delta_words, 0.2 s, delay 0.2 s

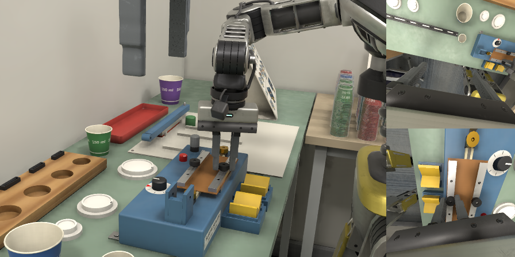R 75 346 818, 0 100 0, -100 0 2, 21. L -34 79 477, 0 100 0, 31 0 95, 110. Base. Camera 1261, 1 32 95, 100 -4 0

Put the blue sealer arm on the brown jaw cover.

R up 1 away 1 cw 51 close 3 L right 0 B500500500
